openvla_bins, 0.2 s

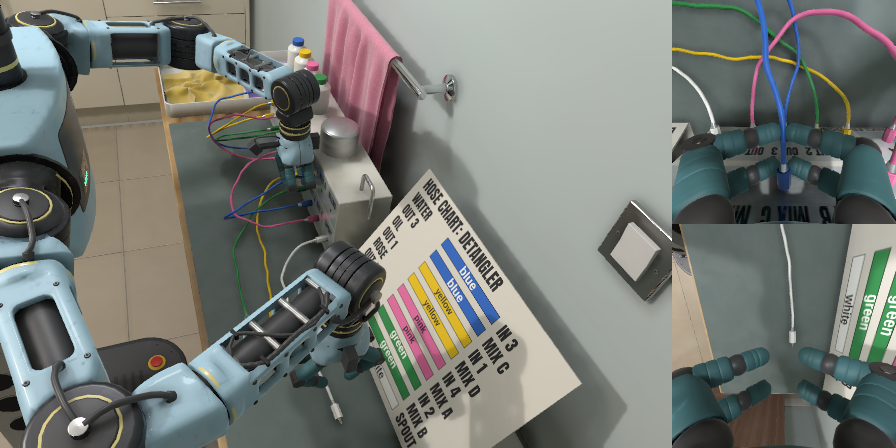R -8 219 751, -10 71 70, 94 -17 31, 24, tips 19 -20 109, 19 20 109, -19 20 109, -19 -20 109. L -88 -80 1071, -7 71 70, -31 -69 66, 1, tips 19 8 109, 19 -10 109, -19 -11 109, -19 11 109. Base. Camera 1590, 10 -71 -69

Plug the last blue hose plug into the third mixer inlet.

128 128 128 128 128 128 55 128 128 128 128 128 128 128 128 128 128 128 128 130 128 129 128 128 128 0 128 128 128 128 128 128 128 128 128 128 128 128 128 128 128
